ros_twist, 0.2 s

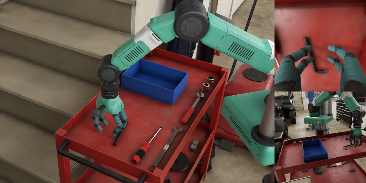R 269 550 808, 0 0 -100, 70 71 0, 41, tips 18 -29 147, 18 29 147, -18 29 147, -18 -29 147. Camera -741 803 1713, 77 -27 -58, -30 -95 4

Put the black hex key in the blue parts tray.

twist: {linear: {x: 0.002, y: -0.029, z: 0.036}, angular: {x: 0.00, y: 0.00, z: 0.04}}
gripper: {position: 0.042}
thumb: {thumb_x: 0.000, thumb_y: 0.000, thumb_z: 0.000}
index: {index_x: 0.000, index_y: 0.000, index_z: 0.000}
middle: {middle_x: 0.000, middle_y: 0.000, middle_z: 0.000}
ring: {ring_x: 0.000, ring_y: 0.000, ring_z: 0.000}
